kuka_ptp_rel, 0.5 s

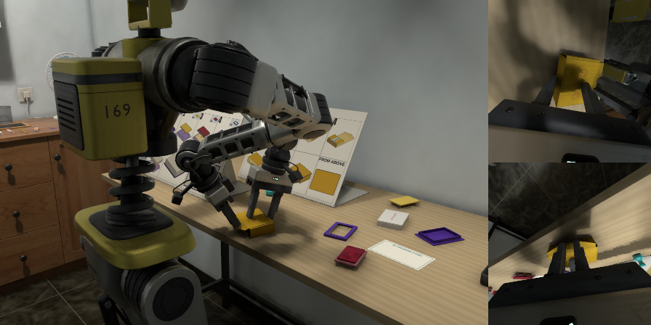R joints 73 -11 -122 112 -133 97 -29, 253 31 34, 48 -15 -87, 29 96 0, 16. L joints 86 6 -120 91 -78 67 -28, 323 9 38, -27 9 -96, -92 28 29, 49. Torso joints 478. Base. Camera -330 -755 461, 60 76 -27, 78 -62 -1

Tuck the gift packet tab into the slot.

R: PTP_REL {A1 -0.41, A2 -0.46, A3 -0.20, A4 -0.11, A5 -0.08, A6 0.28, A7 0.42}
